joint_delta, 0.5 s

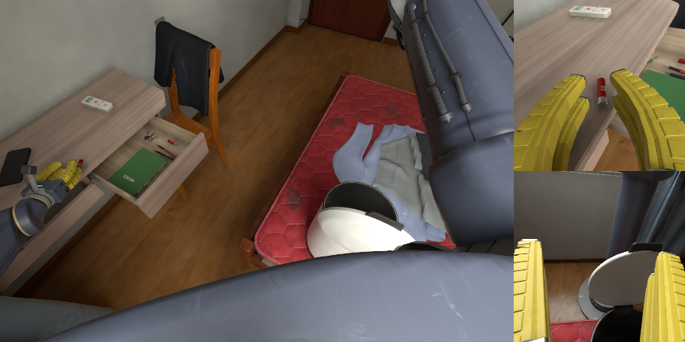R joints 97 19 120 104 -19 123 -95, 183 -491 439, -60 76 -23, 79 62 -1, 110. L joints 14 49 -28 79 -133 3 3, 692 493 185, 94 -16 -29, -16 -99 0, 26. Camera 88 -18 848, 53 -14 -84, -26 -97 0

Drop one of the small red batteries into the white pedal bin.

L496489476463528371533499
